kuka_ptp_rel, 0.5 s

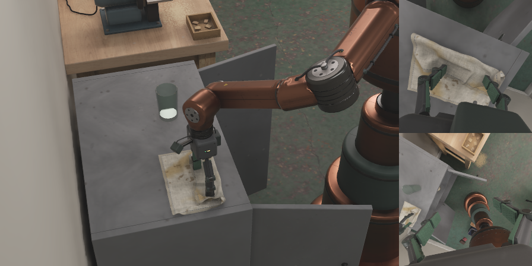R joints 102 25 -66 70 -80 102 -112, 501 94 1326, 0 0 -100, 0 -100 0, 138. L joints -5 82 -20 93 80 -66 -125, 350 691 916, -1 0 -100, -77 64 1, 105. Torso joints 572. Camera -309 1710 2177, 41 -62 -67, -85 -53 -3

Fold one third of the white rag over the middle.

L: PTP_REL {A1 -0.68, A2 0.01, A3 0.17, A4 -0.43, A5 0.30, A6 0.56, A7 -0.71}
L: GRIP(114.0)
